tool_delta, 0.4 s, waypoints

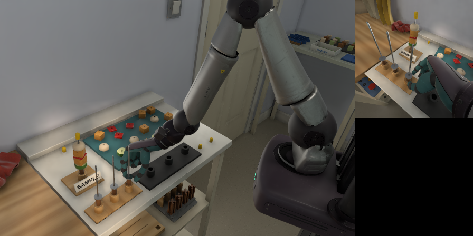R -81 653 661, -21 88 -42, -89 0 45, 13, tips 15 27 124, 15 66 125, 6 44 74, -10 40 66, -21 39 60. Camera 710, 5 55 83, 100 -9 0

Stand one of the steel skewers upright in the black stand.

R507501511499499500499t500500500i500500500m499500500r500500500l500500500
